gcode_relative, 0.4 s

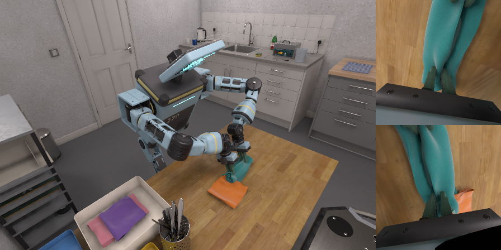R 483 34 784, 37 3 -93, 93 6 37, 12. L 480 171 779, 37 2 -93, -93 -6 -37, 15. Base. Camera 917 -710 1651, -61 58 -54, 71 70 -4

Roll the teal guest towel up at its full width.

T1 G91 G1 X1.6 Y0.5 Z10.7 A-0.5 B3.7 C0.2 S9.0
T2 G91 G1 X1.0 Y0.0 Z10.8 A0.0 B3.8 C0.0 S11.6
